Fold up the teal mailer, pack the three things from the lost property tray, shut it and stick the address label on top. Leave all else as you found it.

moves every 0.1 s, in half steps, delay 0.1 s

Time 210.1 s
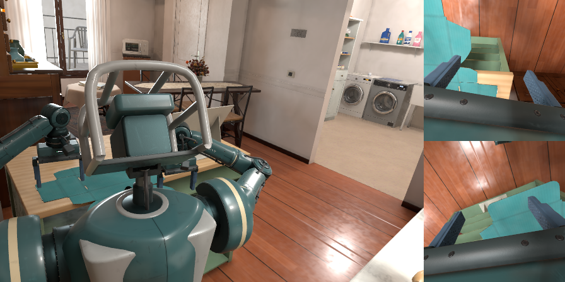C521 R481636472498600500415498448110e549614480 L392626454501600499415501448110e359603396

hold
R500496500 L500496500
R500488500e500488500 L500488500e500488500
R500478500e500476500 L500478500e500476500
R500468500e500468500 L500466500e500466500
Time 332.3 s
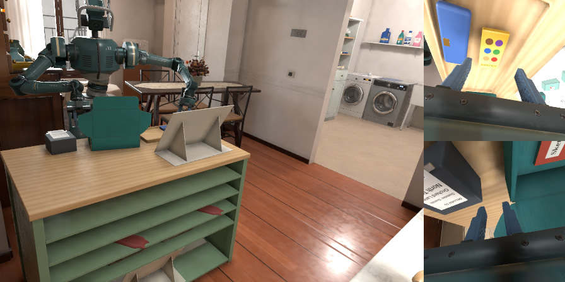C521 R343637613530581450587499549028e253599643 L466641708481593468568489428075e443569790

hold
hold
hold
hold
hold
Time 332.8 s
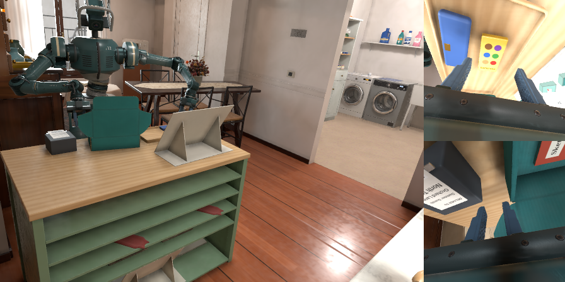C521 R343637613530581450587499549028e253599643 L467641708481593468568489428075e443568790

L498502501
hold
hold
hold
L478526477508500502500
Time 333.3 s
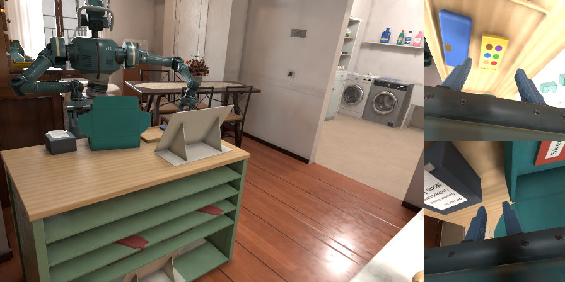C521 R343637613530581450587499549028e253599643 L466642709481593468568489428075e443568791

L457556454515500507500e506568454
L452578444516500509500
L462578453513500506500
L474566474
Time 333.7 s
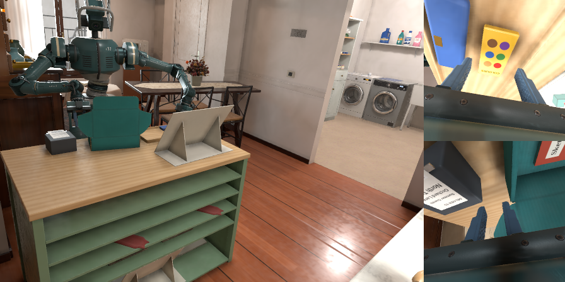C521 R343637613530581450587499549028e253600643 L459653700476594477569499427075e444579783

L492544491
L502528501
L499518502500500500474
L499510502
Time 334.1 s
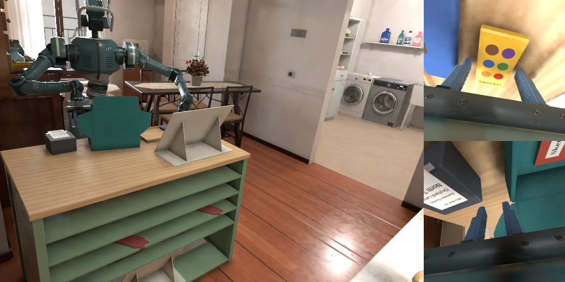C521 R343637613530581450587499549028e253599643 L457662698476595478569501427075e443587777

hold
hold
L500500500
hold
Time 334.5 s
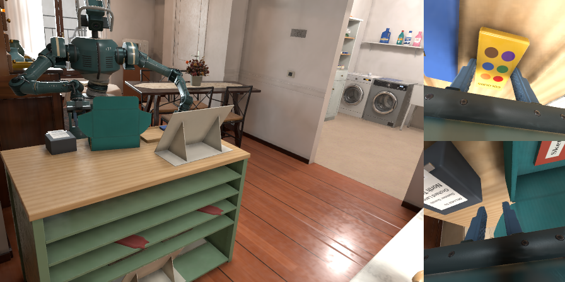C521 R343637613530581450587499549028e253599643 L457663698476595478569501427059e442587777

L500498500
L500482500
L499458498
L489412486
L472380469499504502500
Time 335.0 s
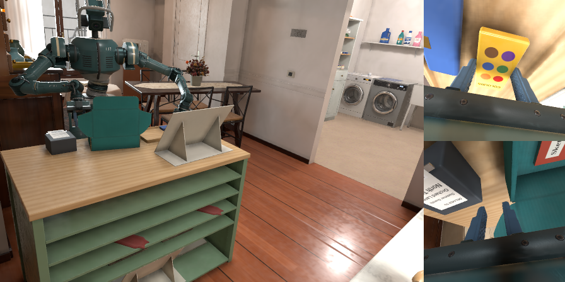C521 R343637613530581450587499549028e253599643 L457657698476595478569501427059e443585778

L441400432499508502500
L409446398499512502500
L391480377500516500500e495550392
L387488374500516500500e486546379
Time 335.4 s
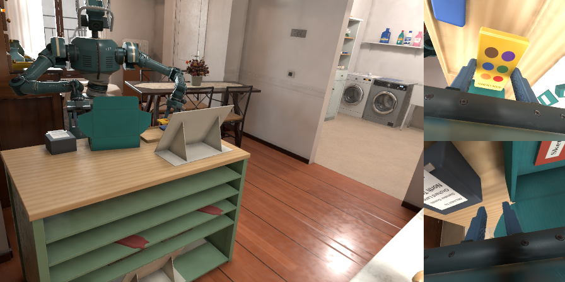C521 R343637613530581450587499549028e253599643 L442640682474594480564501423059e444585772

L384492380500514500500e477540376
L376496390500514500500
L365500401498514499500
L357504411498514499500
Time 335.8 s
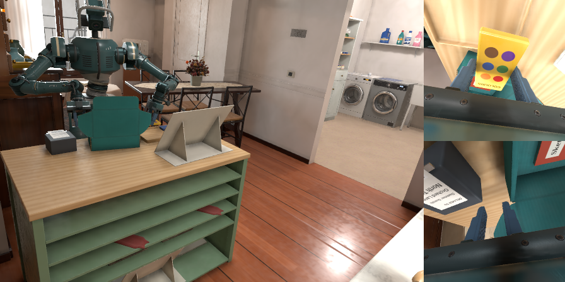C521 R343637613530581450587499549028e253599643 L417639657472595483555501416059e440594746

L355502419500512500500
L360498423500512500500
L381498431498510501500
L408502445498508501500
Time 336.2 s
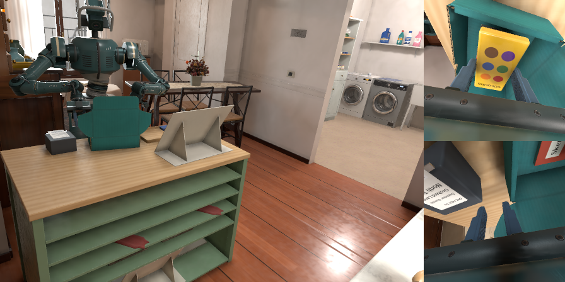C521 R343637613530581450587499549028e253599643 L387639640471595486547501412059e427598723

L448502470
L483502489500502500500
hold
hold
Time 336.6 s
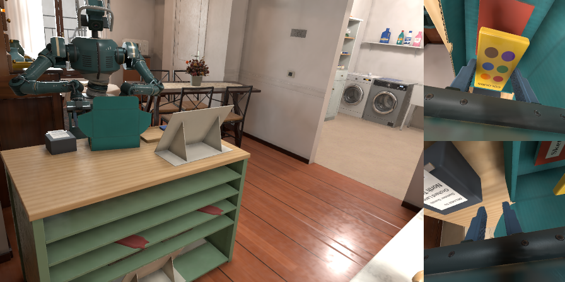C521 R343637613530581450587499549028e253599643 L378640634470595486544501410059e419599714

L499498502
hold
L500516500
L500548500
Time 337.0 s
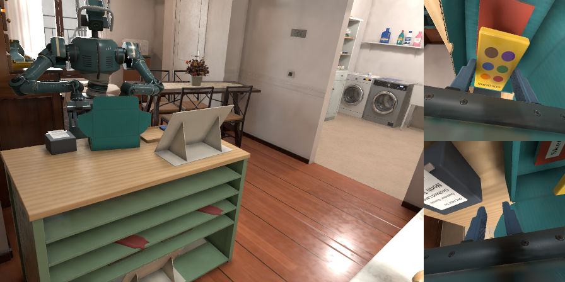C521 R343637613530581450587499549028e253599643 L378640635470595486544501410059e420599714

L498570499
L500576500
L500566500
L500550500
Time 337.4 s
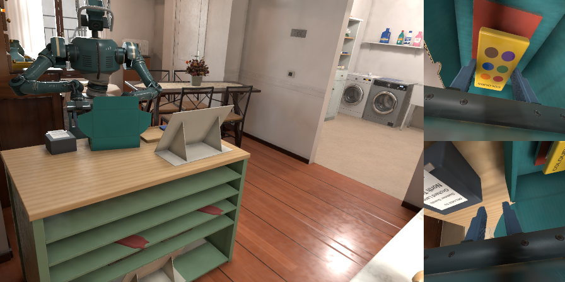C521 R343637613530581450587499549028e253599643 L378654635470595487544501410059e417603715

L501532498
L501520498
L500512500500500500514
L501504502500500500510
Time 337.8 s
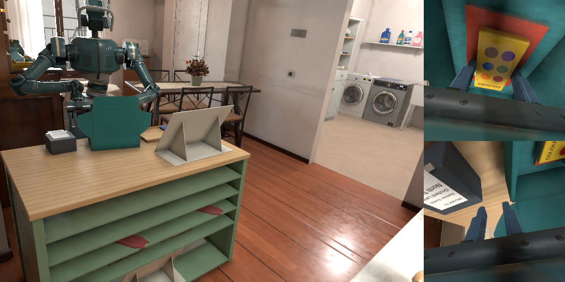C521 R343637613530581450587499549028e253599643 L378661634470595486544501410059e415605716

hold
L500500500
L501476498e509486497
L501434498
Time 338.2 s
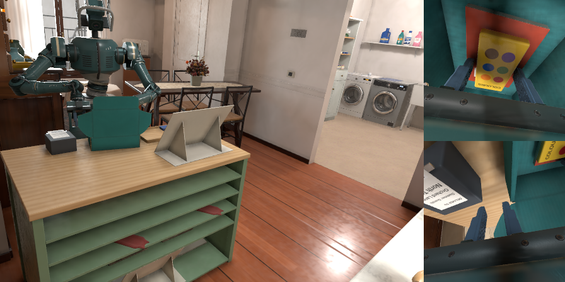C521 R343637613530581450587499549028e253599643 L378661634470595487544501410069e415606716

L518402516499500498496
L543396551499498496500
L574418589500494494493
L597456621500492494500
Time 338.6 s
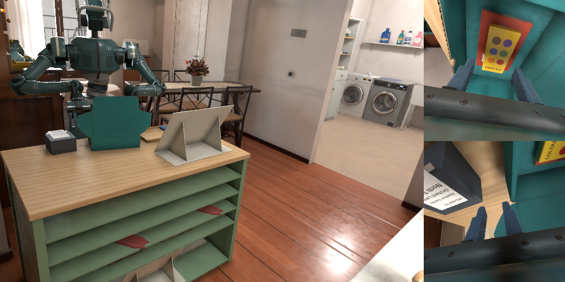C521 R343637613530581450587499549028e253599643 L384641641473595485545499411061e423600719

L611486640498492491494
L616496643498494491500
L614496641501494490493
L614498641501492490500
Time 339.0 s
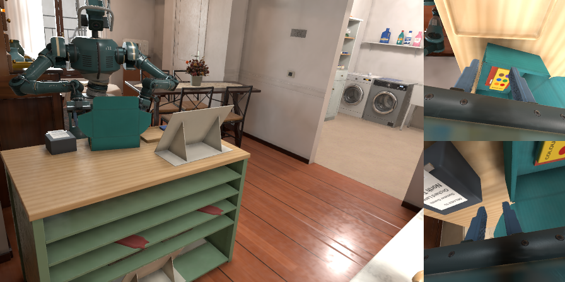C521 R343637613530581450587499549028e253599643 L407637669480596482550495414048e439595748

L613502638499492489492
L613504638497490489500
L611508638498490487491
L611516640498490487500
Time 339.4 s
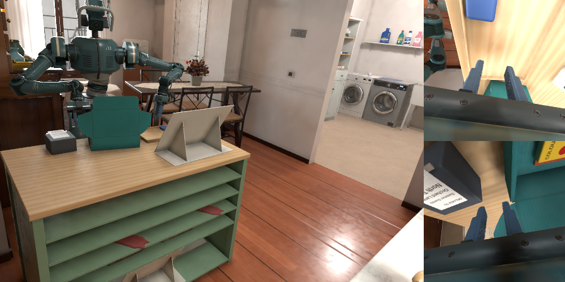C521 R343637613530581450587499549028e253599643 L430638698489597479555489417033e444577781

L600516628500490487493
L584512609500490487500e468398551
L557506574498494491500
L527502535
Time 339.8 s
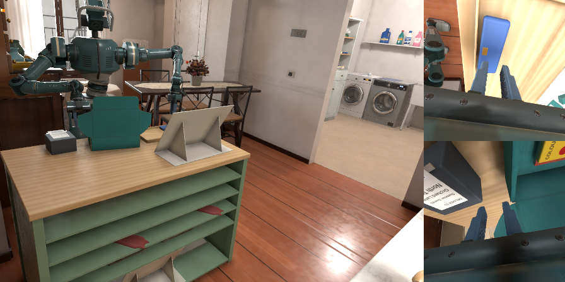C521 R343637613530581450587499549028e253599643 L449641723499597478559483421022e439550798

hold
hold
hold
L484522483513500506500
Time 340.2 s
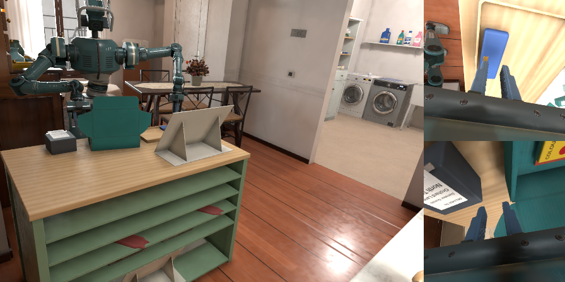C521 R343637613530581450587499549028e253599643 L451641725500597477560482422022e437547800

L470546466525500514500
L472562462525500514500
L481566471518500510500
L489558486510500503500
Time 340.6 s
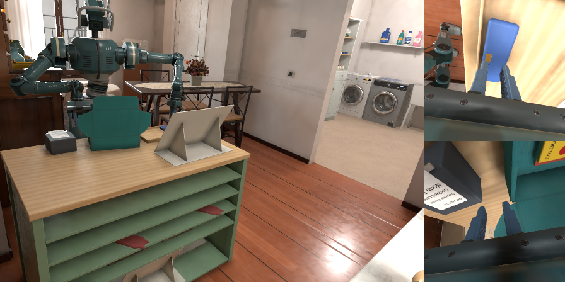C521 R343637612530581450587499549028e253599643 L447650719492599491560498420022e442561794

L495546494504500501500
L500534500
L502524501
L504512495
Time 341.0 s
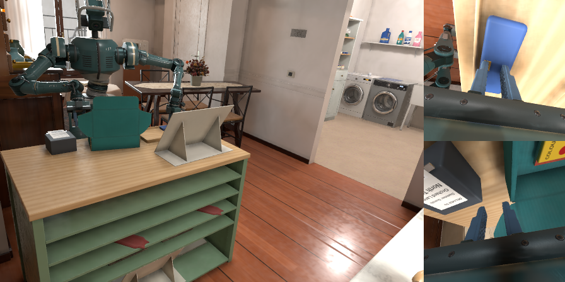C521 R343637613530581450587499549028e253599643 L446659718491599494560501420022e443571789

L507510492
L510510486
L510510486
L510510488
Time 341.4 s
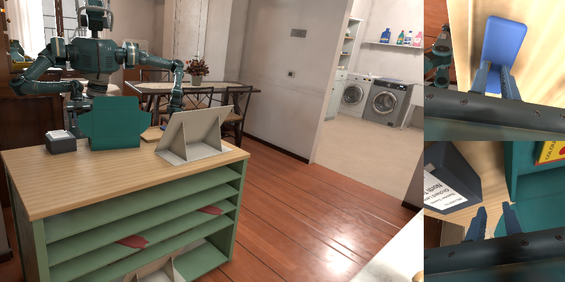C521 R343637613530581450587499549028e253599643 L447659716491599494560501420022e443573788

L507508492
L504498495
L501486498500500500516
L501468498
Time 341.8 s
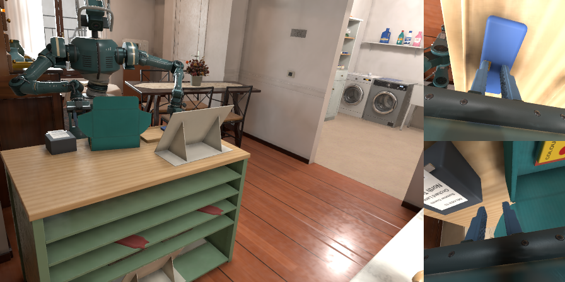C521 R343637613530581450587499549028e253599643 L448659714491599495560501420023e443574787

L500458500500500500525
L500458500
L500466500500500500522
L500476500
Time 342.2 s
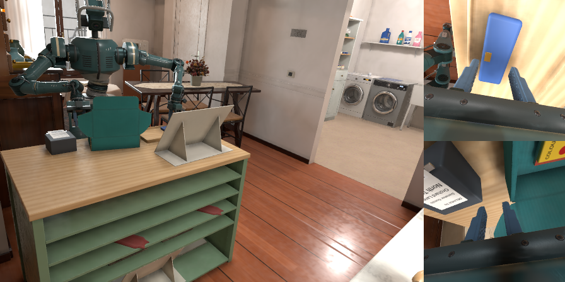C521 R343637613530581450587499549028e253599643 L448651714491599495560501420057e443571789

L498486499
L500494500
hold
hold
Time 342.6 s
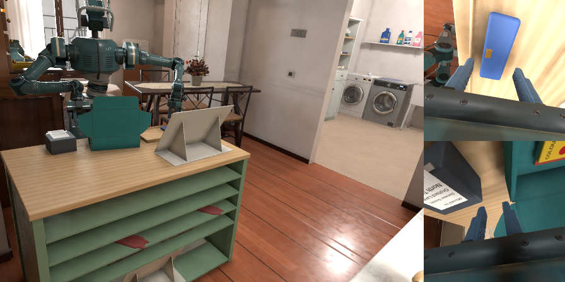C521 R343637613530581450587499549028e253599643 L448648714491599495560501420068e443569789

hold
hold
hold
L502500501
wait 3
L500518500496500505500
L502538501491498510503
L500548500490498514500
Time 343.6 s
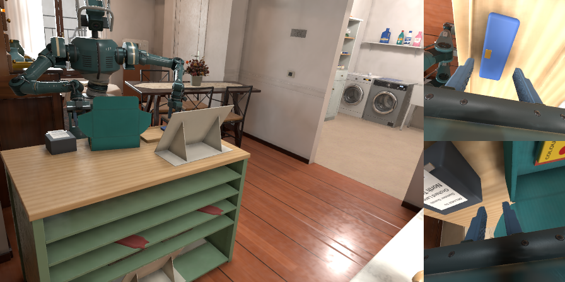C521 R343637613530581450587499549028e253599643 L448649714490599494560501420068e443569789

L500544500490500514500
L500540500
L502536501
L501528498
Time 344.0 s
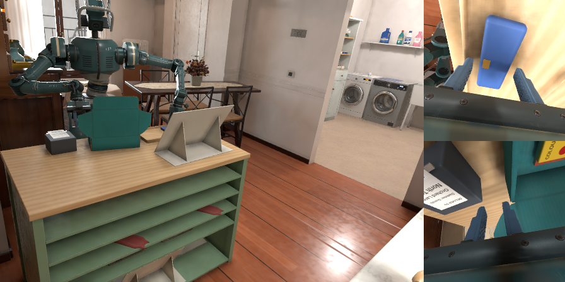C521 R343637613530581450587499549028e253599643 L449659714482597487560501420071e443572789

L500520500500500500474
hold
hold
L498500499
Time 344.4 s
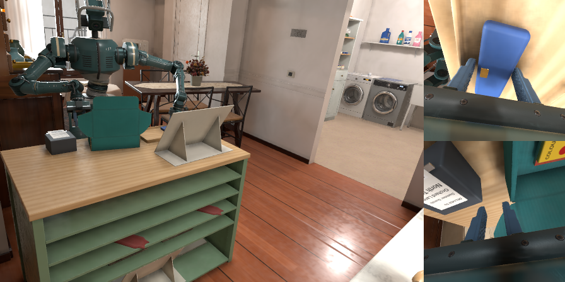C521 R343637613530581450587499549028e253599643 L449663714482597487560501420059e443575788

hold
hold
L500498500
L500484500
L501460498
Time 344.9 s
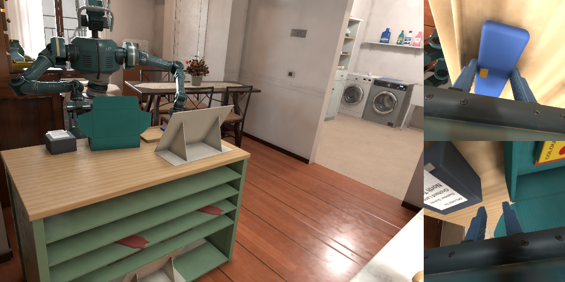C521 R343637613530581450587499549028e253599643 L448663714482597487560501420055e443575788

L489414486
L472378469499504502500
L437398431500510500500
L406444395500514500500e511566428
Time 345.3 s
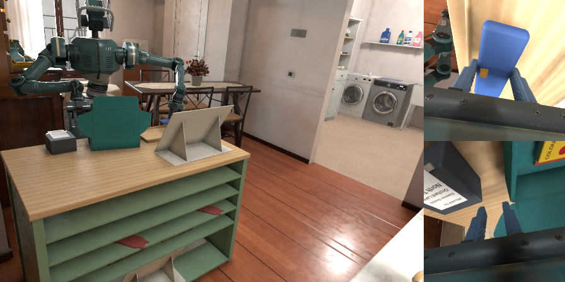C521 R343637613530581450587499549028e253599643 L446647711482597487560501420055e443569790

L388478371499512502500e509596388
L384488365499510502500e498594366
L383496367500510500500
L386498366500508500500
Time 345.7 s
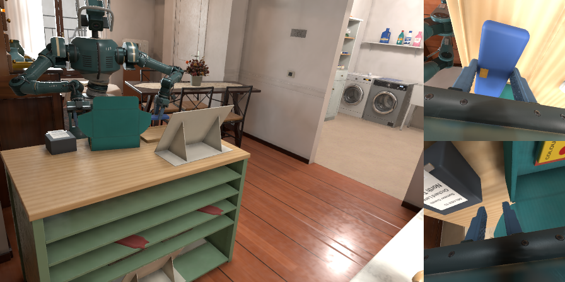C521 R343637613530581450587499549028e253599643 L425639687480597489553501415055e444585770

L386502366500506500500
L385502369498506499500
L383502369498506499500
L386502372498506499500
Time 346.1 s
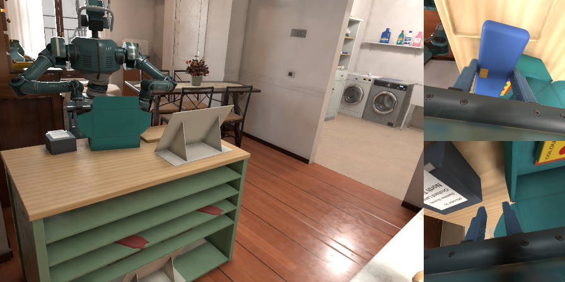C521 R343637613530581450587499549028e253599643 L401639659480598491548502412055e435597737

L404502390498506501500
L428502414498504501500
L460500453
L486500483
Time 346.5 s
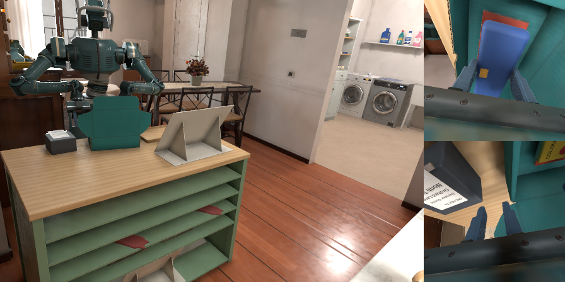C521 R343637613530581450587499549028e253599643 L380640636479597492544502410055e419597712

hold
hold
hold
hold
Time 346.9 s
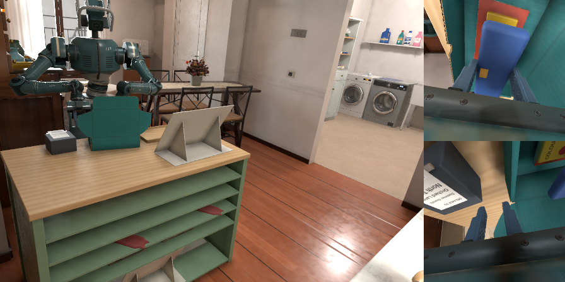C521 R343637613530581450587499549028e253599643 L378640634479597491544501410055e417597710

Re504510507
Re508536523
R502500501e514556536
Re518562543
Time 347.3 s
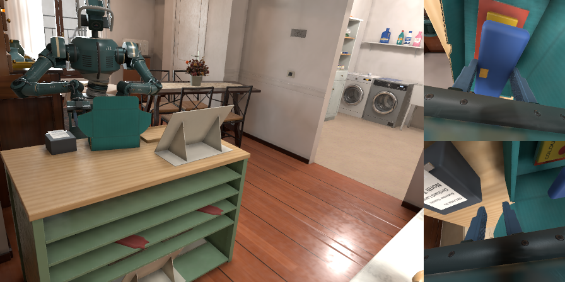C521 R343637613530581450587499549028e254602645 L379640634479597491544501410055e417597710

Re523560549
Re526560552
Re531558555
Re537554557
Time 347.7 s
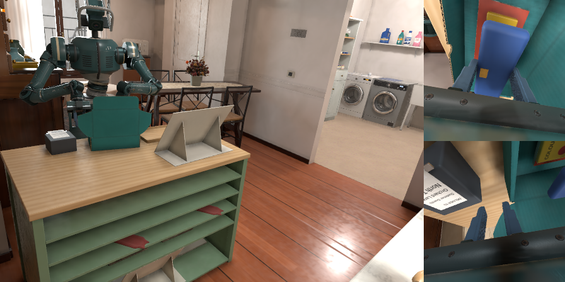C521 R343637613530581450587498549028e258615655 L379640634479597491544501410055e417597710

Re542550561
Re546546562
R498500499e538532549
Re520514525
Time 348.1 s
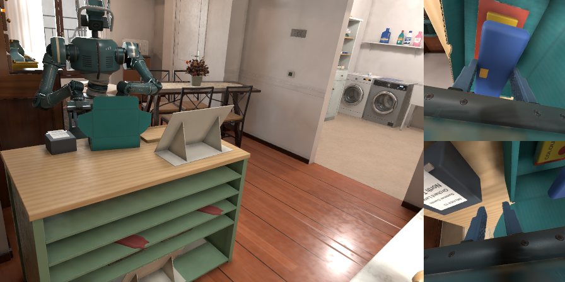C521 R343637613530581450587498549028e266626667 L379640634479597491544501410055e417597710

hold
hold
L500524500
L500548500
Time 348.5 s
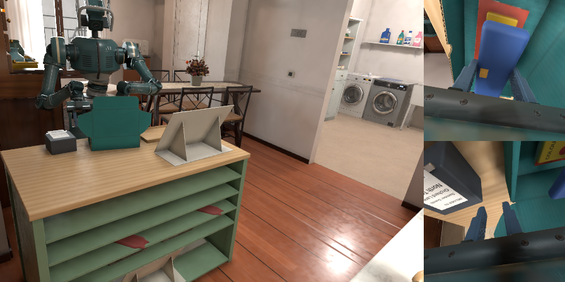C521 R343637613530581450587499549028e269628670 L379640634479597491544501410055e417597711

L498562501
L498558499
L498550499
R500500500500498500500 L498538499
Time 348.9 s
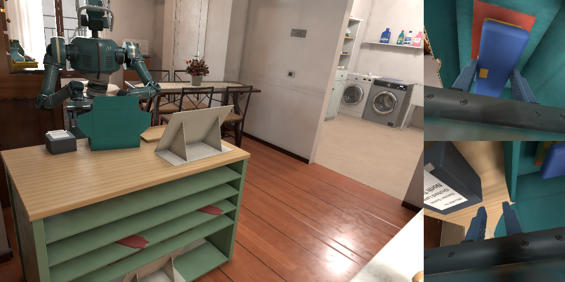C521 R343637613530581450587499549028e269628670 L378652634479597491544501410055e415601712

R499496498498486499500 L499526502
R497490495497470497507 L499518502500500500514
R495488490495454494500 L500508500500500500510
R491486487493444494507 L500496500
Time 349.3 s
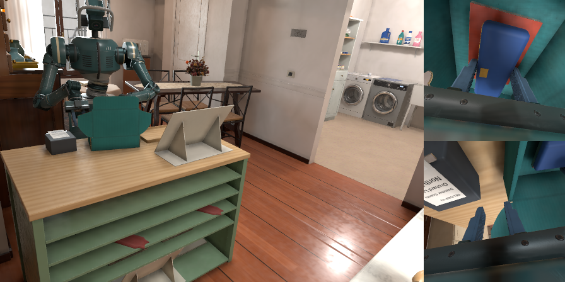C521 R343636612538580453579498561035e266627669 L378657634479597491544501410061e414603712

R487482488493440494500 L502466501
R484480489494438492504 L508432502
R481478488494438492500 L528406512496500505500e544468513
R478478489494438492505 L551402526493500510500e562470537
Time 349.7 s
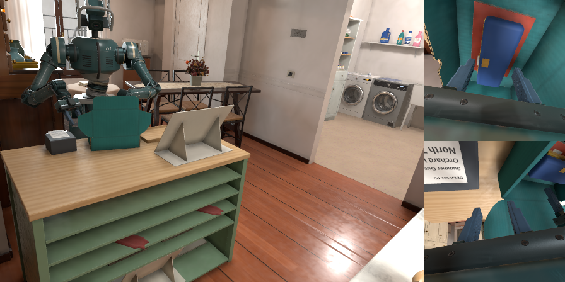C521 R340633609559576471545499589044e253622664 L379648635479597490544501410065e415601712

R478476491493440494500 L584422542489500517500e573482570
R476476489493440494505 L605446554485502523500e574492595
R484478483493438494500 L618460558484502525500
R497480474494438492506 L621462555484502526495
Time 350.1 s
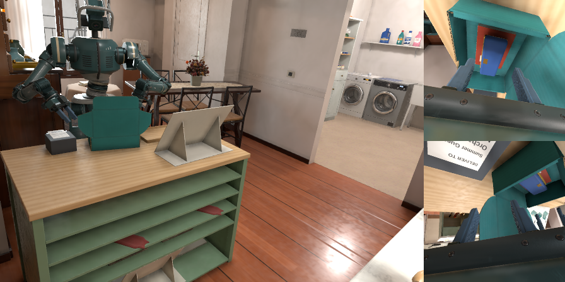C521 R335628607569572496503502600054e245614658 L397633644466592482544498410065e430597725

R516486459495442494500 L622464553484502526500
R532494449495448494500 L620466546484502525500
R535496452495458494500 L602476499482502524500
R530502461497470497500 L581488445482500524500
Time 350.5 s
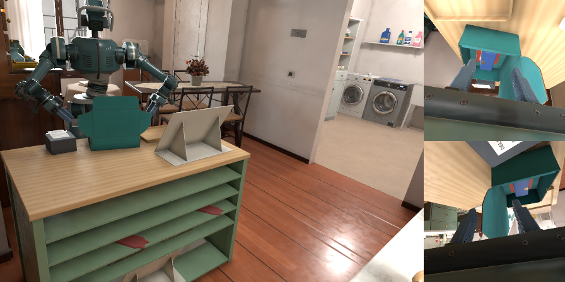C521 R339625598569569522464506593060e256606647 L423625654450582471543495410060e439594744

R518504476498484499500 L555498414485500521500
L535502412489500516500
L513502441495502509500
L502500473
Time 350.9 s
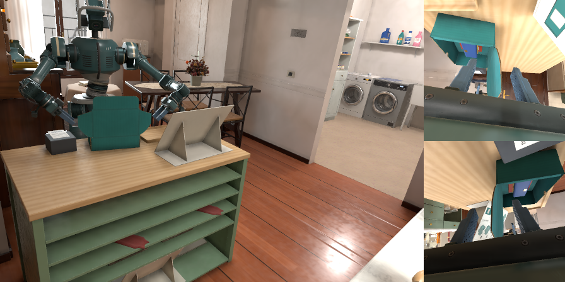C521 R342625594567568529454508589060e266601642 L434624638439570464544492410060e435592729

hold
hold
hold
hold
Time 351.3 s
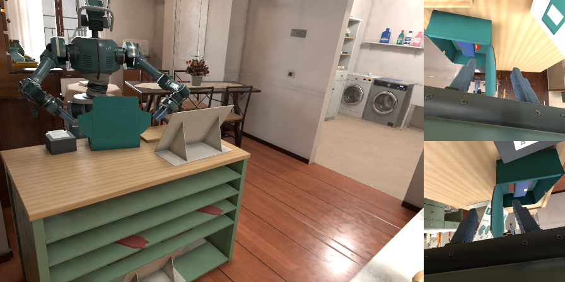C521 R342625594567569528455508589060e265601642 L434624637438570465543493410060e433590724

hold
L498500499
hold
hold
hold
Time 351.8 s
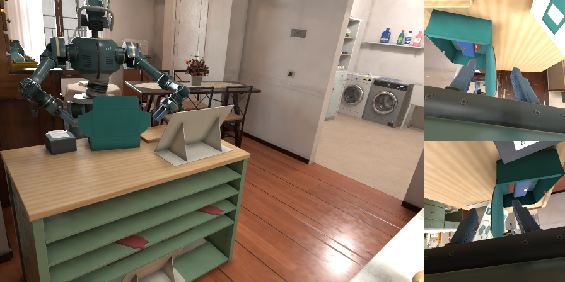C521 R342625594567569528455508589060e265601642 L433625637439571465543493410060e433590724

R513514504500500500490 L486516492500498500490
R529528509500500500476 L470530483500498500476
R536536513504498501500 L463538478504500501500
R534534512505500504476 L468534480505500504475
